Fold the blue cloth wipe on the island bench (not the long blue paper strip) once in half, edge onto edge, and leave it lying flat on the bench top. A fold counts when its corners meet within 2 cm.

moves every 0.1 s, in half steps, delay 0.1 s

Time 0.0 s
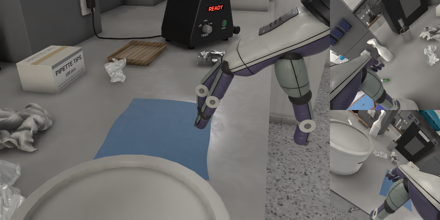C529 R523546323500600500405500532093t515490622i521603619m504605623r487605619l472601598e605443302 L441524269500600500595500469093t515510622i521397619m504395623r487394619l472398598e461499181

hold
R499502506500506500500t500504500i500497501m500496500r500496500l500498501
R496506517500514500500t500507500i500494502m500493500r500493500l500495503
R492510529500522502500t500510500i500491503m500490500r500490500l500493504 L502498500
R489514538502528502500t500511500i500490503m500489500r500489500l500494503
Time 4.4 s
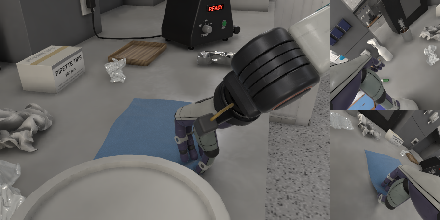C529 R510577348498600503445496583016t515530622i521563623m504558623r488552620l472557608e599494333 L441524269500600500595500468093t515510622i521397619m504395623r487394619l472398598e461499181

R496506503t500506500i500496500m500496501
Rt500507500i500496499m500496500l500499500
R500506502t500506500i500495499m500495500
R503490506500492502500t501507500m500494500r500499500
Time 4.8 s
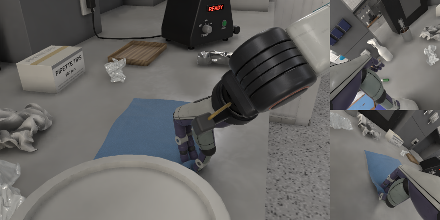C529 R509577348498600503445496583006t515535622i521558622m504553623r487548619l472554607e599495333 L441524269500600500595500468093t515510622i521397619m504395623r487394619l472398598e461499181

R503462510500480502500t500507499i500501500l500498500
R505440518500472500500t500506500i500499500m500496500l500496499
R510434525500470500500t500506500i500497499l500496499
R511442535500470500500i500501500m500497499
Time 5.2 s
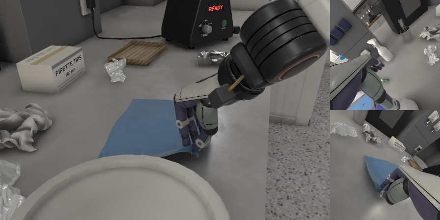C529 R511567352497600503430496571000t515540623i521557622m504550624r487548619l472551606e603481329 L441524269500600500595500468093t515510622i521397619m504395623r487394619l472398598e461499181

R513452545500470500500t500507499i500499500 L500500502
R513462547500472500500t500507499i500503501
R512472543500476500500
R512478543500480502500i500499500e491476491
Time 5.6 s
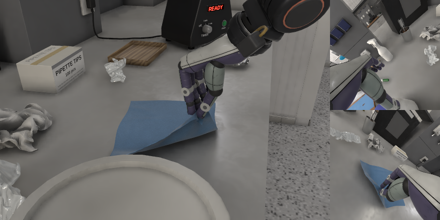C529 R513558361497600502417496555000t516543624i521559622m503551624r487548619l472550606e600466324 L441524269500600500595500469093t515510622i521397619m504395623r487394619l472398598e461499181

R513482549500480502500i500495499e527532506
R516490552500478500500e547576517
R512494543500478500500t499504498i500495498
R505498520500486500500
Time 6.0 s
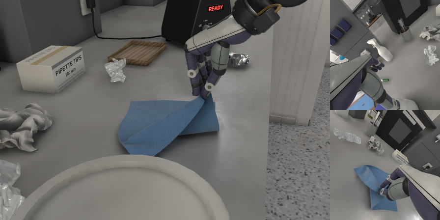C529 R516555372496600501409495541000t516543624i522557622m503551624r487548619l472550606e607478326 L441524269500600500595500468093t515510622i521397619m504395623r487394619l472398598e461499181

Ri500496499
Rt499504499i499503501
Rt499503499
Ri499501500
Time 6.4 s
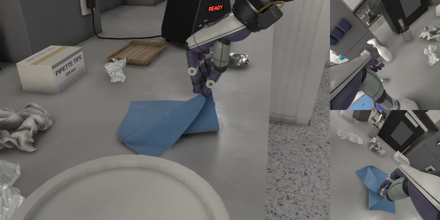C529 R516556373496600502408495540000t516543624i521558622m503550624r487548619l472550606e607479327 L441524269500600500595500469093t515510622i521397619m504395623r487394619l472398598e461499181

Ri500496499
Ri500497499
R502498500i500501500
Ri500499500 L502498498
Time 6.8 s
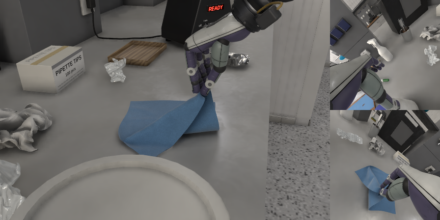C529 R516556373496600502408496540000t516543624i521557622m504550624r487548619l472550606e607479327 L441525269500600500595500468093t515510622i521397619m504395623r487394619l472398598e461499181

Ri500502501
R500498498 L498500500
R498500498i500499500 L498500500
R498500500i500496499
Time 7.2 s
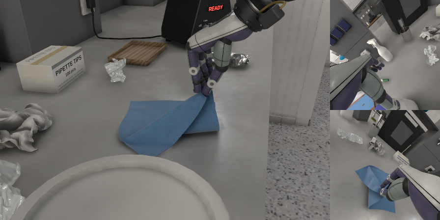C529 R516555372496600502408495540000t516543623i521559622m504550624r487548619l472550606e607479327 L441524269500600500595500469093t515510622i521397619m504395623r487394619l472398598e461499181

L500498498
Ri500496499
R504498499i500496499 L502500500
hold
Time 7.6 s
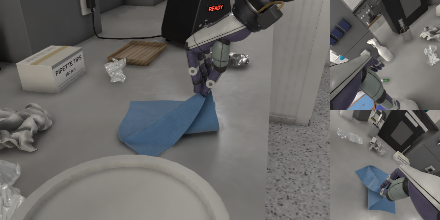C529 R516555373496600502408496540000t516543623i521555621m504550624r487548619l472550606e607479327 L441524269500600500595500469093t515510622i521397619m504395623r487394619l472398598e461499181

Ri500495499
R500500498
Ri500495499
Rt499504498i500499500
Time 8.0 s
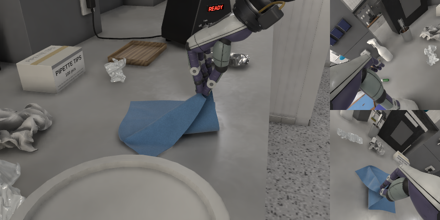C529 R516556372496600502408495540000t516542624i522553621m504549624r487548619l472550606e607479327 L441524269500600500595500468093t515510622i521397619m504395623r487394619l472398598e461499181

Rt500512495i499496499m501495498
R500498500t501518491i499492497m501493497
Rt502522489i499490496m501492496
hold
Rt501520490
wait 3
R514502524500486500500
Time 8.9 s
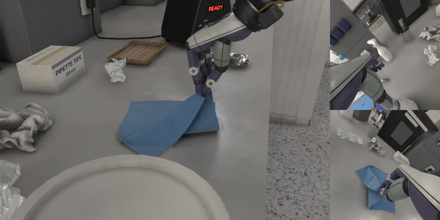C529 R516555373496600502408496540000t516545622i522553621m504549624r487548619l472550606e607479327 L441525269500600500595500468093t515510622i521397619m504395623r487394619l472398598e461499181

R523506547500472500500
R522510553500466500500
R518516552500464500500
R515524548500464500500
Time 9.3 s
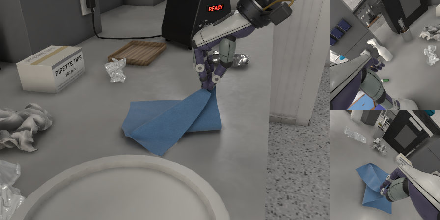C529 R520557382496600501402496520000t516545622i522553621m504549624r487548619l472550606e607493330 L441524269500600500595500468093t515510622i521397619m504395623r487394619l472398598e461499181

R513532547502466500500
R510540543502466500500
R507546535502466498500
R504552526502466498500
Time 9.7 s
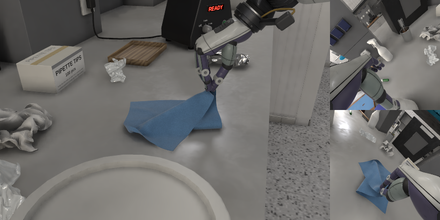C529 R522565392495600499400495493000t516545622i522553621m504549624r487548619l472550606e596506335 L441524269500600500595500468093t515510622i521397619m504395623r487394619l472398598e461499181

R503550518500468500500
R501532510500482500500
hold
hold
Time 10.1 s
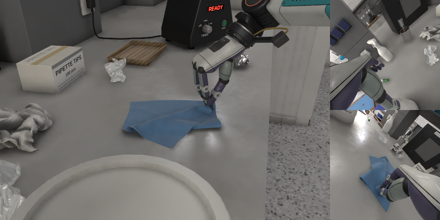C529 R523574396495600498403495475000t516545622i522553621m504549624r487548619l472550606e586515337 L441525269500600500595500468093t515510622i521397619m504395623r487394619l472398598e461499181

hold
hold
Rt501519491m501493497l501500500
Rt500510494i499496498m500500498r499506501l499505501
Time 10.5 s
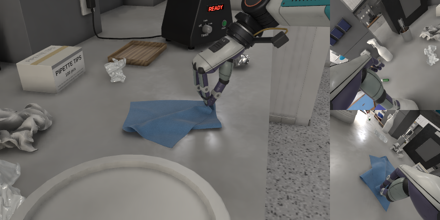C529 R523574395496600499403496476000t516545622i522553621m504549624r487548619l472550606e586514337 L441525269500600500595500468093t515510622i521397619m504395623r487394619l472398598e461499181

Rt499493499i499507502m500510500r499514502l499511502
Rt499482500i500513502m500519500r500521500l499518502
Rt498479501i500513502m501520500r500514500l500515501
Ri500511501r501507499l501509500
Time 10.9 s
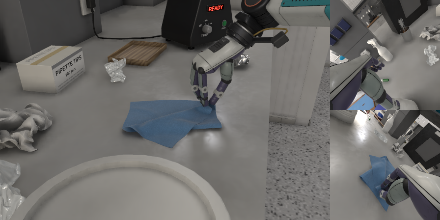C529 R523574395496600499403496476018t515532622i522564623m504565624r487566620l471566608e586514337 L441525269500600500595500468093t515510622i521397619m504395623r487394619l472398598e461499181

Rt500493500i499506500m500505499r501505499l502506500
Rl501504500
Rr500503500
hold
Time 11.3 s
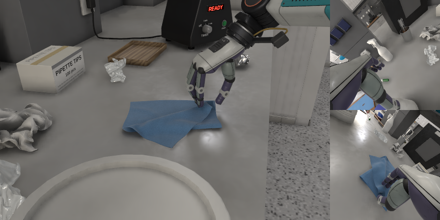C529 R523574395496600499403496476031t515525622i521570623m504570623r487571620l472572608e586514337 L441525269500600500595500468093t515510622i521397619m504395623r487394619l472398598e461499181

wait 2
R500496500
hold
R500496498
R499490496500508500500
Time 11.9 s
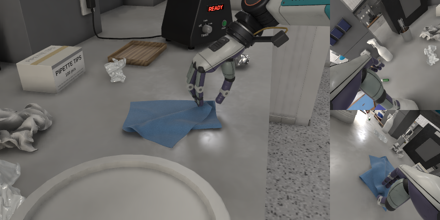C529 R523573395496600499403496476031t515525622i521570623m504570623r487571620l472572608e586514337 L441525269500600500595500468093t515510622i521397619m504395623r487394619l472398598e461499181

R499482496500518500500
R499476494500526500500
R495474491500532500500
R492474485500534500500
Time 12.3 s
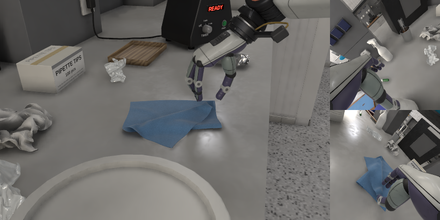C529 R522569394496600500400496494031t515525622i521570623m504570623r487571620l472572608e595507335 L441524269500600500595500468093t515510622i521397619m504395623r487394619l472398598e461499181

R489476481500536500500
R487478480500536502500
R487482480500534502500
R487484478500534500500
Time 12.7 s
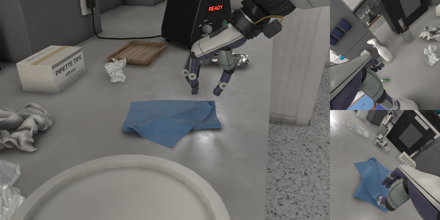C529 R519564390496600501402496521031t515525622i521570623m504570623r487571620l472572608e602498333 L441524269500600500595500469093t515510622i521397619m504395623r487394619l472398598e461499181

R485484478500536500500
R484486476500536500500
R482488474500534500500
R482488474500534502500
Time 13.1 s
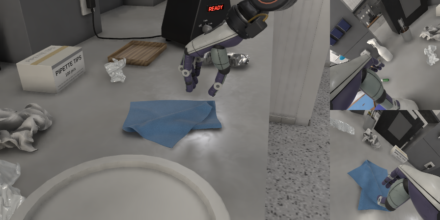C529 R516561385497600502412496547031t515525622i521570623m504570623r487571620l472572608e604491331 L441524269500600500595500469093t515510622i521397619m504395623r487394619l472398598e461499181

R482490476498536502500
R484492474498536500500
R484492474500536500500
R482494474500536500500
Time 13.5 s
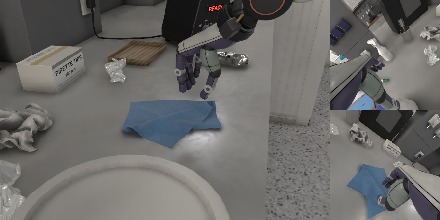C529 R512560379497600503427496568031t515525622i521570623m504570623r487571620l472572608e603486331 L441525269500600500595500469093t515510622i521397619m504395623r487394619l472398598e461499181

R482496476500536500500 L500498500
R484498476500536500500
R484498476500534500500
R484500474500534500500
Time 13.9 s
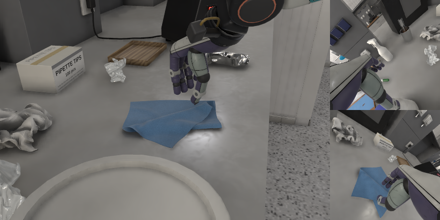C529 R508559374498600504448496585031t515525622i521570623m504570623r487571620l472572608e600492333 L441524269500600500595500468093t515510622i521397619m504395623r487394619l472398598e461499181

R482502476500534500500
R485502480500530500500
R488502484500522500500
R494500489500512500500
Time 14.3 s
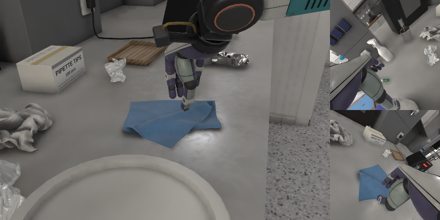C529 R505560370499600504469496595031t515525622i521570623m504570623r487571620l472572608e596503335 L441524269500600500595500468093t515510622i521397619m504395623r487394619l472398598e461499181

hold
hold
hold
R485526494500504500500
R474550488500510500500
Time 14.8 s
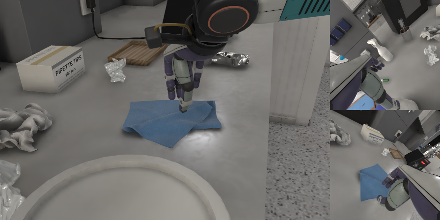C529 R504560369499600504471495596031t515525622i521570623m504570623r487571620l472572608e594507336 L441524269500600500595500468093t515510622i521397619m504395623r487394619l472398598e461499181

R476564489500512500500
R485562494500512500500
R495546495502508500500
R500530498
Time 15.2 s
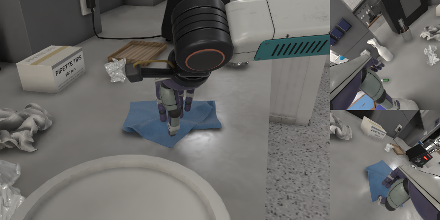C529 R500574367499600504479496598031t515525622i521570623m504570623r487571620l472572608e588520335 L441524269500600500595500469093t515510622i521397619m504395623r487394619l472398598e461499181

R500520500500500500500
R502514500
R502508500
hold
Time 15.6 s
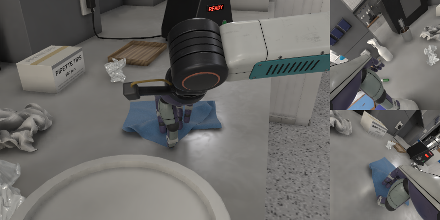C529 R500577367499600504480496598031t515525622i521570623m504570623r487571620l472572608e588521335 L441524269500600500595500468093t515510622i521397619m504395623r487394619l472398598e461499181

hold
R500506502t500501500i500497500m500498500r500498500l500501500
R499506504t500505500i500494500m500495500r500494500l500498500
R499506506t500505500
R499506508i500494499m500495500r500494500
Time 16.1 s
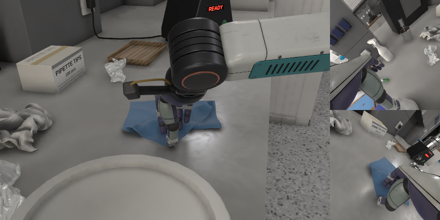C529 R499577368499600504480496598025t515526622i521566623m504566623r487566620l472571608e588522335 L441524269500600500595500468093t515510622i521397619m504395623r487394619l472398598e461499181

R499506508t500504500i500493499m500495500r500494500l500497500
R499506508t500504500m500495500r500494500l500497500
R499506508t500504500i501498500m500495500r500494500l500497500
R499506508t500505500i501499500m500495500r500494500l500497500
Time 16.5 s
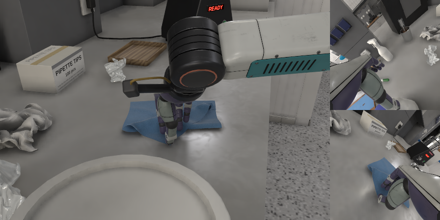C529 R499577369499600504480496598016t515529622i521559622m504560623r487559620l472568608e587522335 L441524269500600500595500468093t515510622i521397619m504395623r487394619l472398598e461499181

R501506506t500505500i500496499m500495500r500494500l500495500
R501506506t500505500i500495499m500495500r500494500l500494500
Rt500506500m500495500r500494500l500493500
R501506504t499505500i500497499m500495500r500494500l500493500 L500500502
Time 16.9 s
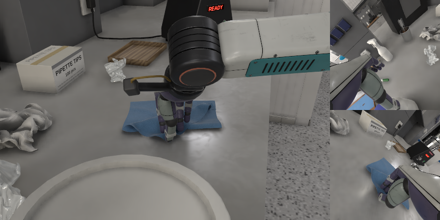C529 R499577370499600504480496598007t516533622i521555621m504554623r487552620l472562608e588523335 L442524269500600500595500468093t515510622i521397619m504395623r487394619l472398598e461499181

R498506502t499505500i500496499m500495500l500493499 L496500501
R498502500t500506500m500495500l500494499
R499482504500492500500t501506500m500496500
R497460508502484500500t501506500i500497499
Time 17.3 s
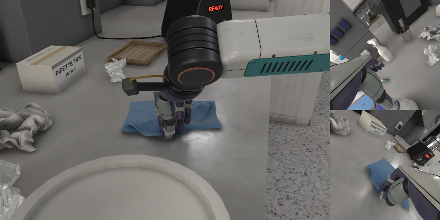C529 R499576371499600504477496597000t515538623i521552620m504550623r487548620l472554607e588522335 L441524269500600500595500469093t515510622i521397619m504395623r487394619l472398598e461499181

R496448515502482500500t500507499l501498500
R495448521500480500500t500508499i500496499l501496499
R490456532500480500500t500504499i500499500
R487464538500482500500t501511496i499495499m501495498
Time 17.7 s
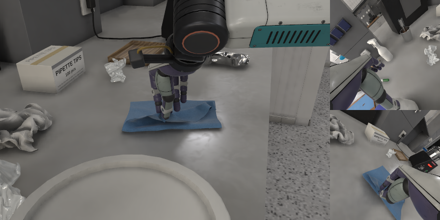C529 R497565376499600504463495593000t514539624i522552620m503550624r487548620l473550606e589517336 L441524269500600500595500469093t515510622i521397619m504395623r487394619l472398598e461499181

R484474543500482502500t502518492i499492497m501493497
R482482543500482502500t503523490i499489496m501492496
R490492526t503522490
R497498508500496500500
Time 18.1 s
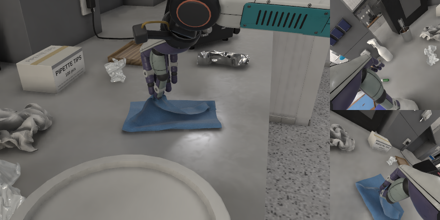C529 R494561384498600504453496588000t515540623i523550620m503549624r487548620l473550606e586519336 L441524269500600500595500468093t515510622i521397619m504395623r487394619l472398598e461499181

Rt503522490
hold
hold
hold
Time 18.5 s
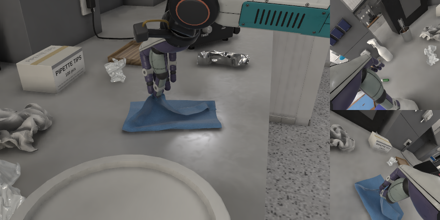C529 R494562384498600504452496588000t515540623i523550620m503549624r487548620l473550606e586519336 L441524269500600500595500468093t515510622i521397619m504395623r487394619l472398598e461499181

hold
R492502517500492500500
R481506535500484500500
R480512541500482500500
R481518539502482500500
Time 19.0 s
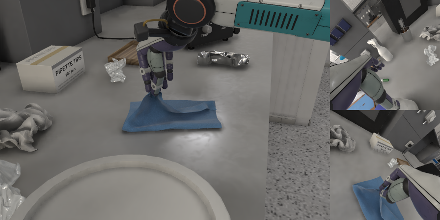C529 R491563389498600503445496584000t515540623i523550620m503549624r487548620l473550606e581523336 L441524269500600500595500468093t515510622i521397619m504395623r487394619l472398598e461499181

R485526535502482500500
R488534530500482502500
R491538523500482502500
R494538517502482500500
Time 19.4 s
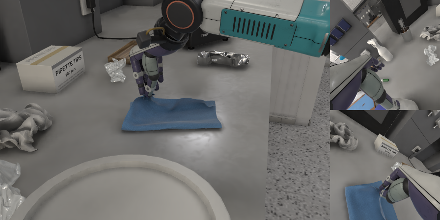C529 R488569396497600503434496575000t515540623i523550620m503549624r487548620l473550606e576528335 L441524269500600500595500468093t515510622i521397619m504395623r487394619l472398598e461499181

R497524508502488500500
hold
hold
hold
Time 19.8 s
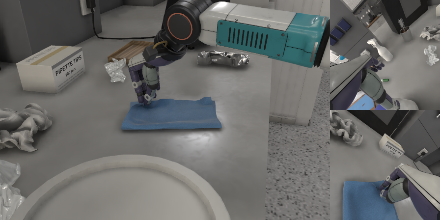C529 R487574398497600503429495570000t515540623i523549620m503549624r487548620l473550606e574530334 L441524269500600500595500468093t515510622i521397619m504395623r487394619l472398598e461499181

hold
hold
hold
hold
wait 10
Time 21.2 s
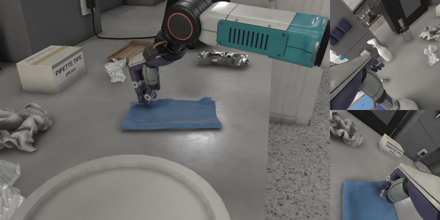C529 R487574398497600504429495570000t515540623i523549620m503549624r487548620l473550606e575530334 L441524269500600500595500468093t515510622i521397619m504395623r487394619l472398598e461499181

hold
hold
hold
L500500500
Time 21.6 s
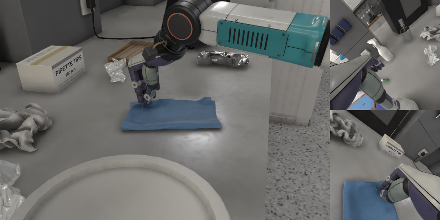C529 R487574398497600504429495570000t515540623i523549620m503549624r487548620l473550606e574530334 L441524269500600500595500469093t515510622i521397619m504395623r487394619l472398598e461499181

Rt502516493i498495498m501498498r500504500l499504501
Rt501500497i499507502m500510500r500512501l498512502
Rt500486499i500516503m500515499r500519500l499519502
Rt501483499i499521503m501519499l500517501 L500500500
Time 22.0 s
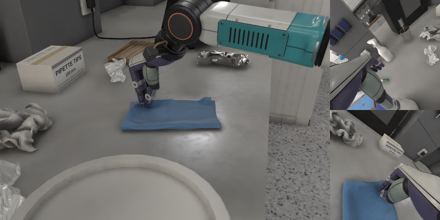C529 R487574398497600504429495570002t515539621i522556621m503557624r487558621l471560608e575530334 L441524269500600500595500468093t515510622i521397619m504395623r487394619l472398598e461499181

Ri499516502l501510500
R500500498t500493500i499508500r500507499l501506500
Ri499501499
Rr500503500
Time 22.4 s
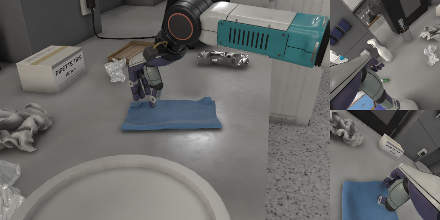C529 R487574398497600504429495570031t515524622i521570623m504570623r487570619l472572608e575530334 L441525269500600500595500468093t515510622i521397619m504395623r487394619l472398598e461499181

Rt500501500
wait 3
R501498496
R505498493
R507498495
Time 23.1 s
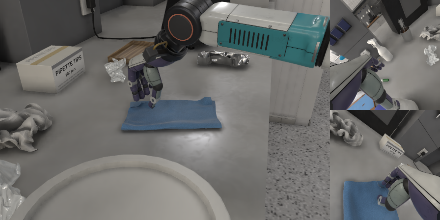C529 R487574397497600504429495570030t515525622i521570623m504570623r487571620l472572608e576529335 L441525269500600500595500468093t515510622i521397619m504395623r487394619l472398598e461499181

R507498495
R509498491
R509498491498500500500
R505498493
